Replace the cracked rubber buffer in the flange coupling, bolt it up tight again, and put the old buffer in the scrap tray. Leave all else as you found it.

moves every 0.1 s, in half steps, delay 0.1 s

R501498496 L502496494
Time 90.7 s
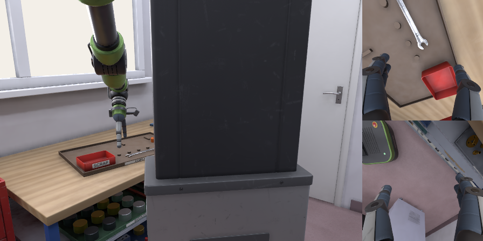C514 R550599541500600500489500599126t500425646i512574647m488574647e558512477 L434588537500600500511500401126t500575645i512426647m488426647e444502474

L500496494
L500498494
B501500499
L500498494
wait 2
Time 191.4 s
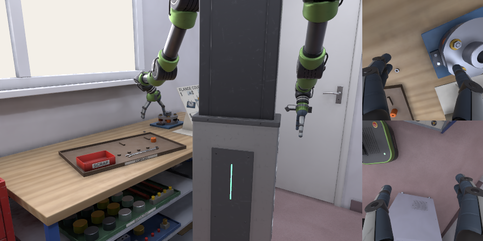C514 R657599601500600500536500593126t500425646i512574647m488574647e635512541 L458588662497600508591500542124t500570646i512429646m488429646e482518572

R503498495 L577504498
L555508526
L514510529t500501500
L478504531
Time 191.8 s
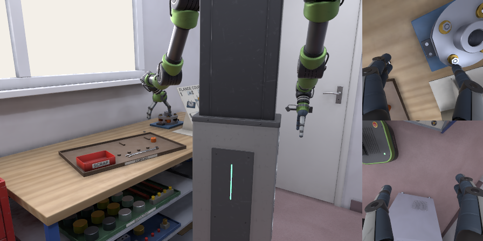C514 R658599601500600500536500593126t500425646i512574647m488574647e635512542 L468589663496600507591500542125t500571645i512429646m488429646e486520572

L463498528
L446492514
L439488489t500494502
L462488454t500492503
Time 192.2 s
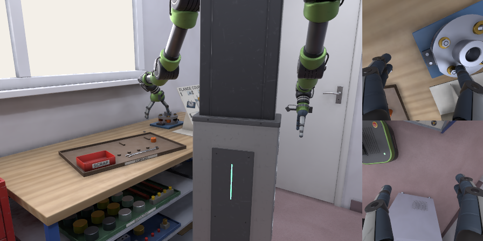C514 R658599601500600500536500593126t500425646i512574647m488574647e635512541 L460588667497600508591500542126t500575644i512429646m488429646e481514577

L503488436
L550496459t500499500
L576504499t500501500
L555508526
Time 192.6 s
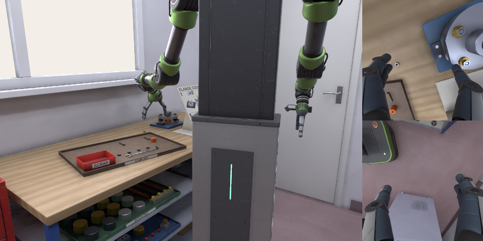C514 R657598600500600500536500593126t500425646i512574647m488574647e635512541 L464587660496600508591500542124t500571646i512429646m488429646e485521569

L514510529t500501500
L479504530
L463498528
L446492514
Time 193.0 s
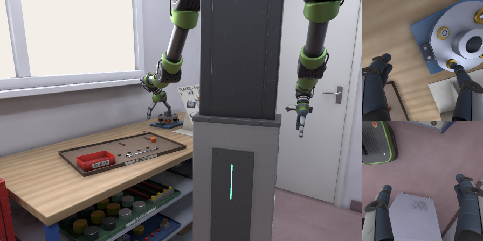C514 R658599601500600500536500593126t500425646i512574647m488574647e635512541 L466589666497600507591500542126t500577643i512429646m488429646e484517576

L439488489t500493502
L462488454t500492503
L501488435t500494502
L550496459t500499500
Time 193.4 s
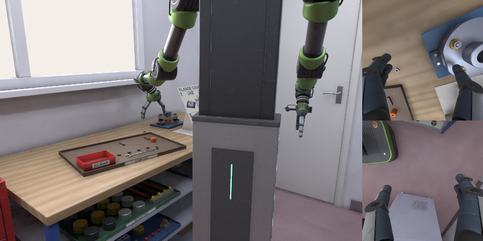C514 R657599601500600500536500593126t500425646i512574647m488574647e635512541 L459587660497600508591500543123t500570646i512429646m488429646e482518572

L576504499t500501500
L555508526
L515510530
L479504530
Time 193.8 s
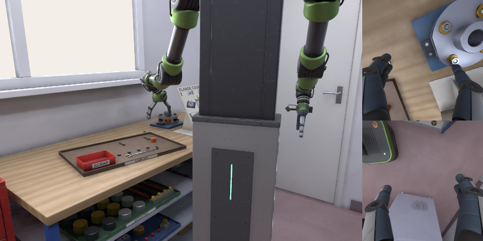C514 R658599601500600500536500593126t500425646i512574647m488574647e635512542 L468589663496600507591500542125t500572646i512429646m488429646e486520572

L463498528
L446492514
L439488489t500494502
L462488454t500492503
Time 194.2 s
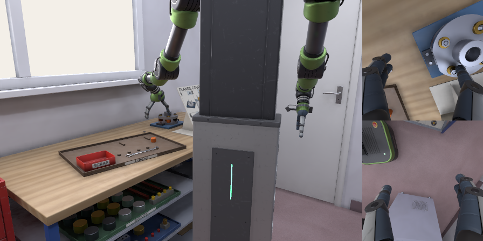C514 R658599601500600500536500593126t500425646i512574647m488574647e635512541 L461588667497600508591500542126t500576644i512429646m488429646e481514577

L501488435t500493502
L549496461t500499500
L576504499
L555508526
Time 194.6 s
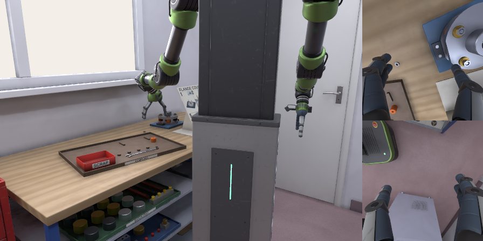C514 R657598600500600500536500593126t500425646i512574647m488574647e635512541 L464587660496600508591500542124t500570646i512429646m488429646e485521570

L514508529t500501500
L479504530t500501500
L463498528
L446492514
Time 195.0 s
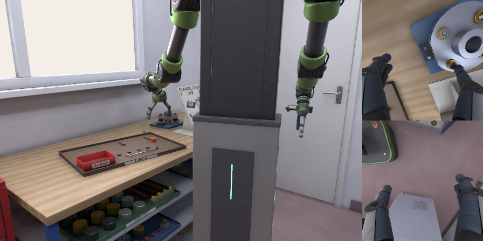C514 R658599601500600500536500593126t500425646i512574647m488574647e635512541 L466589666497600507591500542126t500577643i512429646m488429646e484517575

L439488489t500494503
L462488454t500492503
L501488435t500493502
L550494459t500499500
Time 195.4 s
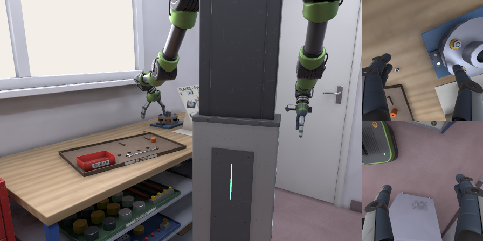C514 R657599601500600500536500593126t500425646i512574647m488574647e635512541 L458587662497600508591500542124t500570646i512429646m488429646e482518572

L576502499
L555508526
L514510532
L479504530t500501500
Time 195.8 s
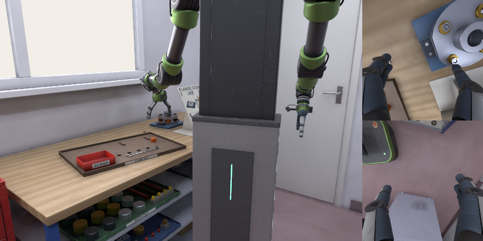C514 R658599601500600500536500593126t500425646i512574647m488574647e635512542 L468588663496600507591500542125t500572645i512429646m488429646e486520572

L463498528
L446490514
L436488490t500494502
L446486465t500492503
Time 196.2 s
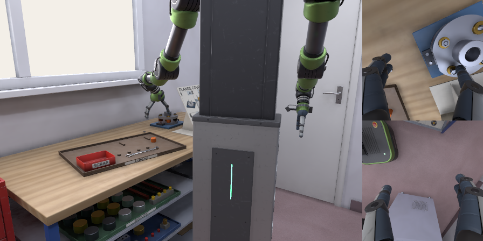C514 R658599601500600500536500593126t500425646i512574647m488574647e635512541 L460588667497600508591500542126t500575644i512429646m488429646e481514577

L469484454t500494502
L489486463t500499500
L499490477t500501500
hold
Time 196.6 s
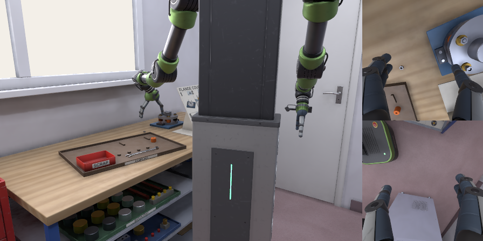C514 R657599601500600500536500593126t500425646i512574647m488574647e635512541 L456586661497600508591500542124t500571646i512429646m488429646e481518572

hold
hold
hold
hold
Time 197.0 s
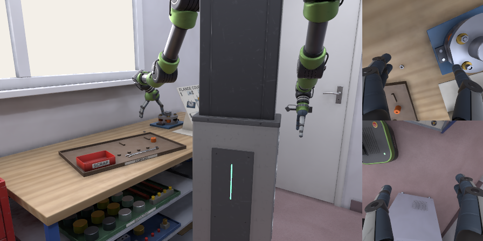C514 R657599601500600500536500593126t500425646i512574647m488574647e635512541 L456586661496600508591500542125t500572646i512429646m488429646e481518572

hold
hold
hold
hold
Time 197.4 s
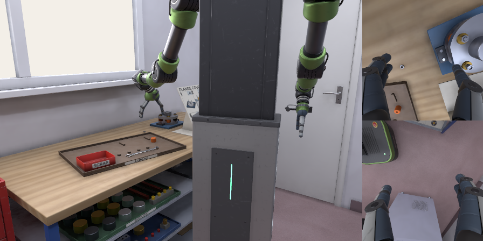C514 R657599601500600500536500593126t500425646i512574647m488574647e635512541 L456586661496600508591500542125t500572646i512429646m488429646e481518572

hold
L516498487502502501500
L538502480
L568508494
L581510517
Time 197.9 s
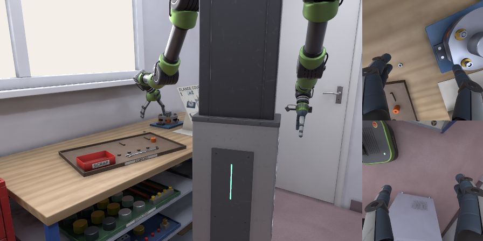C514 R657599601500600500536500593126t500425646i512574647m488574647e635512541 L461587659496600508591500542125t500572646i512429646m488429646e484521569

L554510531
L514508529
L479502530
L466498528
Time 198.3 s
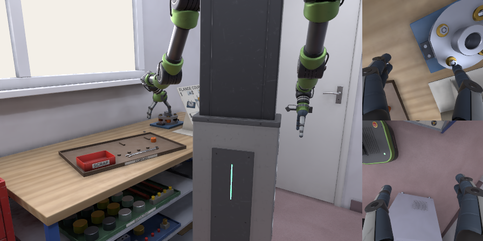C514 R658599601500600500536500593126t500425646i512574647m488574647e635512541 L466589665496600508591500541126t500576644i512429646m488429646e485519573

L448490515
L441488490t500494502
L460488455t500492503
L501490435t500493502
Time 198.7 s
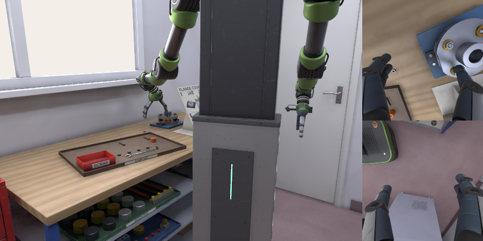C514 R657599601500600500536500593126t500425646i512574647m488574647e635512541 L459587665496600508591500542126t500572645i512429646m488429646e481516575

L549496458500500500500t500499500
L576502497
L555508526
L514508532t500501500
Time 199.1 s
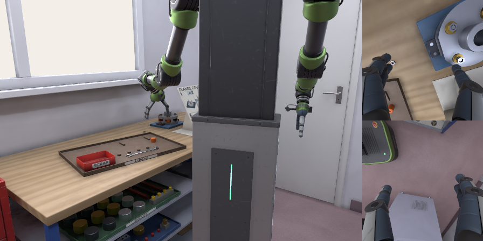C514 R658599600500600500536500593126t500425646i512574647m488574647e635512541 L468588662496600508591500542124t500571645i512429646m488429646e486521570

L480504532
L463498528
L448490512
L440488488
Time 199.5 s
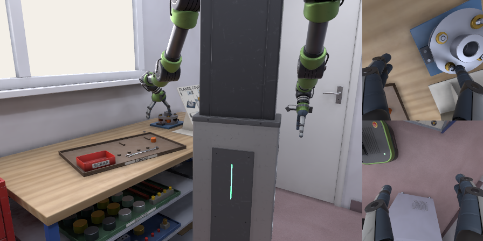C514 R658599601500600500536500593126t500425646i512574647m488574647e635512541 L464588667497600508591500541126t500577643i512429646m488429646e483515577

L463488455t500493503
L503490436t500494502
L549496461t500499500
L574504498
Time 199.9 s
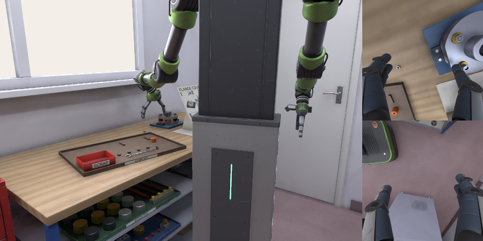C514 R657598601500600500536500593126t500425646i512574647m488574647e635512541 L461587660497600508591500542124t500570646i512429646m488429646e484521569

L555508526
L515508530t500501500
L479504530
L464498526
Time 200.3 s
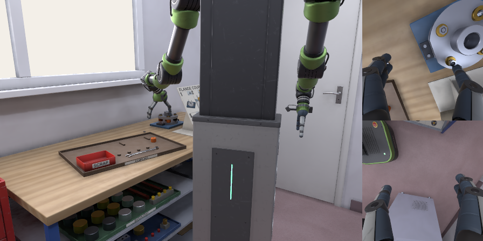C514 R658599601500600500536500593126t500425646i512574647m488574647e635512542 L467588664496600508591500541126t500574645i512429646m488429646e485519573

L448490512
L439488489t500494502
L463488455t500492503
L505490437t500493502
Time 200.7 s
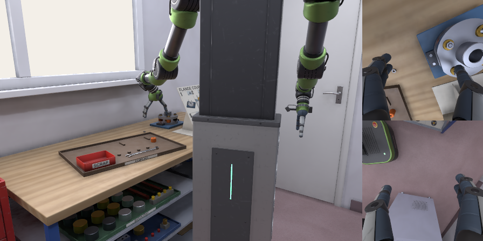C514 R657599601500600500536500593126t500425646i512574647m488574647e635512541 L458587665497600508591500542126t500572645i512429646m488429646e481516575

L552496461t500499500
L578502501t500501500
L555508526
L515508530t500501500
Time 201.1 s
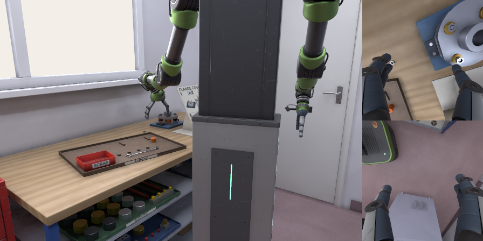C514 R658599600500600500536500593126t500425646i512574647m488574647e635512541 L468587662496600508591500541125t500571646i512429646m488429646e487521571

L479504530
L464498526
L449490513
L441488490t500495502
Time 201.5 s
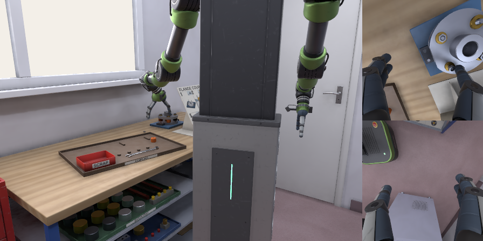C514 R658599601500600500536500593126t500425646i512574647m488574647e635512541 L464588667497600508591500541126t500577644i512429646m488429646e483515577

L463488455t500493502
L501490435t500494502
L550496459t500499500
L574502498t500501500
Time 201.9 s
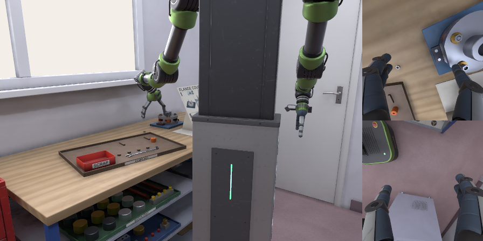C514 R657598601500600500536500593126t500425646i512574647m488574647e635512541 L461586660497600508591500542124t500570646i512429646m488429646e484521569

L555508526
L515508530
L479504530
L464498526
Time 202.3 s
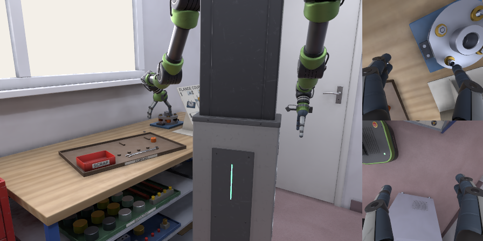C514 R658599601500600500536500593126t500425646i512574647m488574647e635512542 L467588665496600508591500541126t500573645i512429646m488429646e485519573

L448490512
L441486490t500495502
L463488455t500493502
L503490436
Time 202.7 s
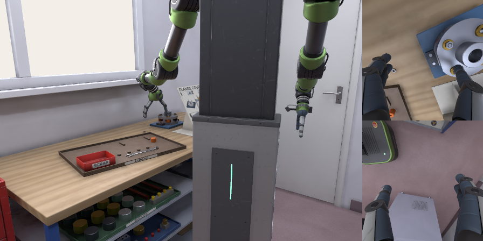C514 R657599601500600500536500593126t500425646i512574647m488574647e635512541 L459587664497600508591500542124t500571646i512429646m488429646e481516575

L550498459t500499500
L574504498t500501500
L555508526t500502500
L515508530
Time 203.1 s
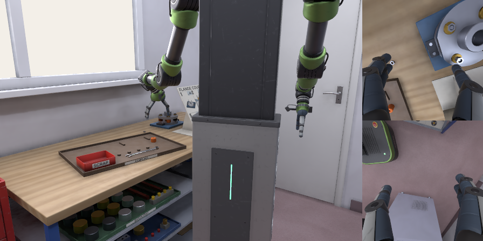C514 R658599600500600500536500593126t500425646i512574647m488574647e635512541 L468587662496600508591500541125t500571645i512429646m488429646e487521570

L479502530
L464498526
L450492512
L442488489t500495502
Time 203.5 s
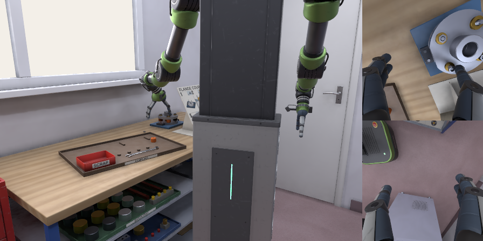C514 R658599601500600500536500593126t500425646i512574647m488574647e635512541 L464588667497600508591500541126t500576644i512429646m488429646e483515577

L464488453t500494502
L503488436
L550496459t500499500
L576504499t500501500
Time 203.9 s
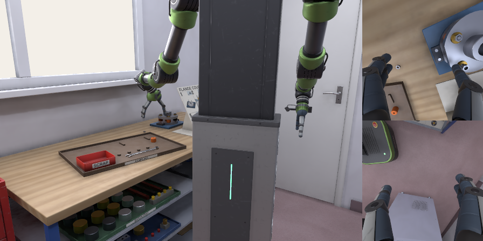C514 R657598601500600500536500593126t500425646i512574647m488574647e635512541 L461586660497600508591500542124t500570646i512429646m488429646e484521569

L555508526
L515510530
L479504530
L464498526
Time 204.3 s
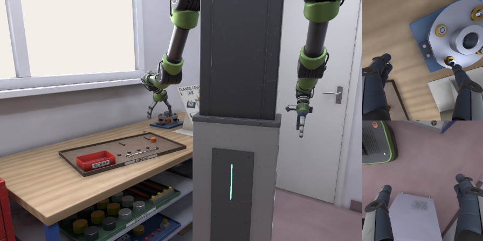C514 R658599601500600500536500593126t500425646i512574647m488574647e635512542 L467588665496600508591500541126t500573645i512429646m488429646e485519573

L450490512
L439486489t500495501
L448488466t500494502
L468488455
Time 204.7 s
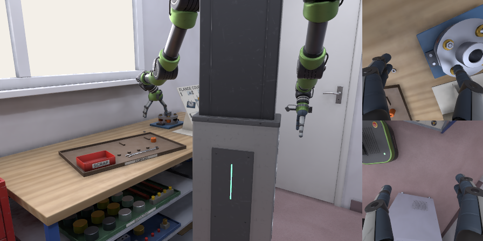C514 R657599601500600500536500593126t500425646i512574647m488574647e635512541 L458587665497600508591500542125t500572645i512429646m488429646e481515576

L486492464t500500501
L496494478t500501500
hold
hold
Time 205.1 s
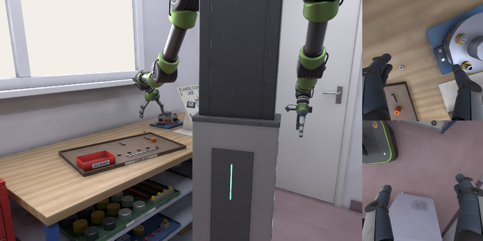C514 R658599601500600500536500593126t500425646i512574647m488574647e635512541 L456586661496600508591500542125t500572646i512429646m488429646e481518572

hold
hold
L501496496
hold
